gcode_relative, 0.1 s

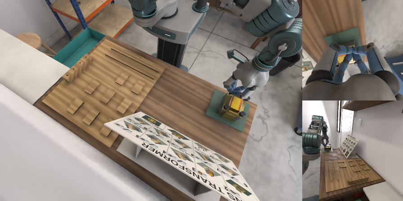R 328 485 99, 0 0 -100, -52 86 0, 4, tips 0 -12 154, 11 0 154, 0 11 154, -11 0 154. Base. Camera 758 335 617, -37 -21 -91, -51 86 1

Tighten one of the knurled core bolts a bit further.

G91 G1 X0.0 Y0.0 Z0.0 A-0.1 B0.0 C-4.1 S0.3
